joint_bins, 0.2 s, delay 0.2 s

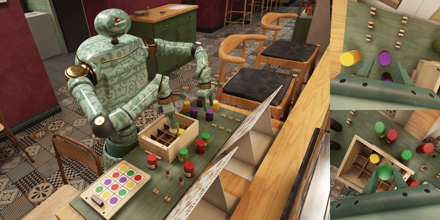R joints 80 24 -68 110 112 -123 -104, 470 -46 177, 14 15 -98, 71 -71 0, 41. L joints 82 57 -84 115 96 -96 -92, 491 261 101, 21 0 -98, 0 -100 0, 58. Torso joints 270. Base. Camera 1014 -724 813, -55 63 -55, 78 62 -7

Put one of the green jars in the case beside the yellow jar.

113 128 128 125 109 135 118 72 125 128 128 127 124 131 126 136 128 128 128 128
